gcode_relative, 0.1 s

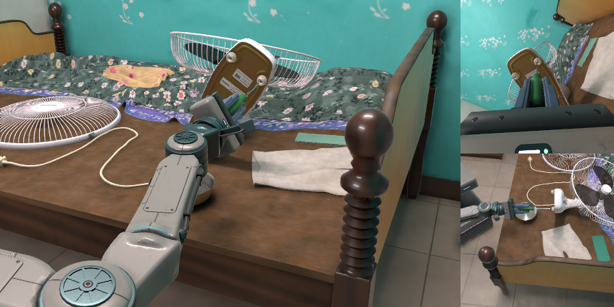R 717 258 708, 67 73 12, 40 -22 -89, 20. Camera 390 -649 1007, 30 87 -39, 94 -33 -2

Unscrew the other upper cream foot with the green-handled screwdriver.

G91 G1 X3.4 Y2.3 Z-0.1 A0.0 B0.0 C0.0 S0.0
